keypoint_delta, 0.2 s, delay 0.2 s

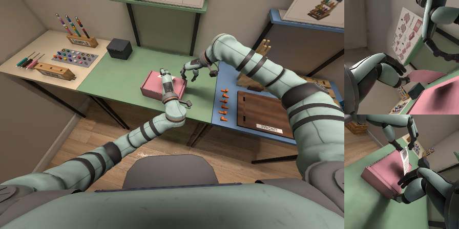R 86 428 414, 1 100 1, -94 0 34, 26, tips 12 20 105, 18 59 105, 3 59 105. L -33 387 386, -27 48 84, 14 88 -46, 14, tips 13 -26 104, 17 -52 105, 4 -52 105. Base. Camera 546, 1 89 45, 100 -1 0

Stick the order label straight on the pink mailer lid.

R505500500498501500498501500i500500500m500500500 L504500500500500500501499500t500500500
